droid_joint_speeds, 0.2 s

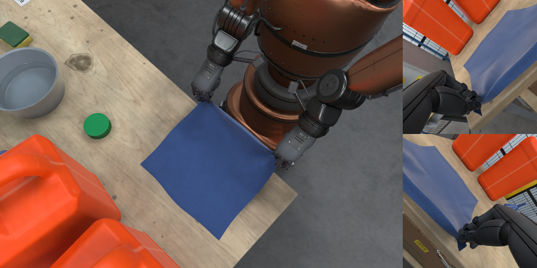R joints -42 67 -32 108 16 -18 9, 519 0 976, 3 0 -100, 100 4 3, 0, tips 12 35 106, 19 42 106, 4 41 107, -11 38 102. L joints 25 47 12 116 24 -29 -51, 512 235 978, 4 0 -100, -100 -5 -4, 0, tips 12 -35 105, 18 -39 105, 3 -41 106, -11 -39 103. Torso joints 280. Camera 795 274 1660, -26 -29 -92, -71 70 -2

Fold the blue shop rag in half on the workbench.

[-0.11, -0.12, 0.00, 0.29, 0.03, -0.14, 0.01, 1.00, 0.000, 0.000, 0.000, 0.000, 0.000, 0.000, 0.000, 0.000, 0.000, 0.000, 0.000, 0.000, 0.06, -0.16, 0.05, 0.30, -0.08, -0.13, 0.09, 1.00, 0.000, 0.000, 0.000, 0.002, 0.004, -0.005, 0.002, 0.007, -0.005, 0.000, 0.000, 0.000, 0.000]
